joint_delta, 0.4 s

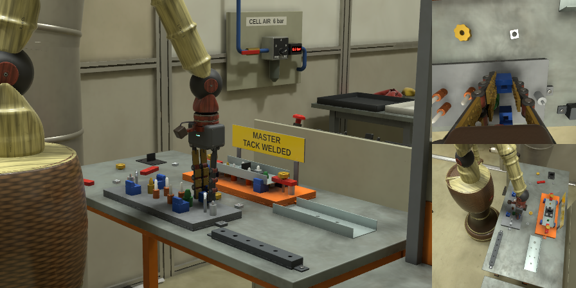R joints 9 14 41 99 0 25 -21, 504 -71 51, 0 0 -100, 22 -98 0, 28. Torso joints 288. Base. Camera -264 -1592 530, 45 87 -20, 89 -46 0

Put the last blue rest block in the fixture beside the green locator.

R499506506499490486511492 B500500500
